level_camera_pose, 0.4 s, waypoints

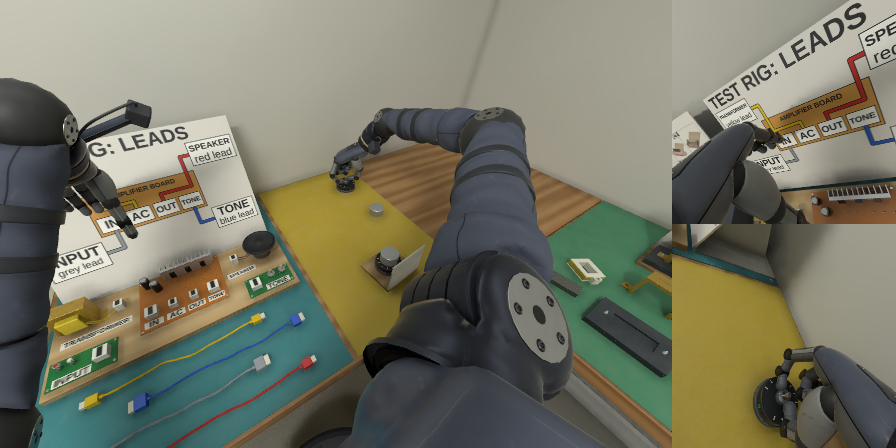R 31 460 689, 0 100 0, -97 0 23, 0, tips 8 36 106, 28 56 107, 6 44 71, -10 41 64, -21 40 58. L -380 291 329, 0 100 0, 78 0 -62, 96, tips 15 12 123, 21 -106 124, 4 -106 125, -13 -107 122, -28 -104 102. Camera 480, 0 68 73, 100 0 0
R508615422500600500403500523000t500500500i500500500m500500500r500500500l500500500 L405573332500600500578500438096t500500500i500500500m500500500r500500500l500500500

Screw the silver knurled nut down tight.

Rt507503499i497497499m500500499l500500499
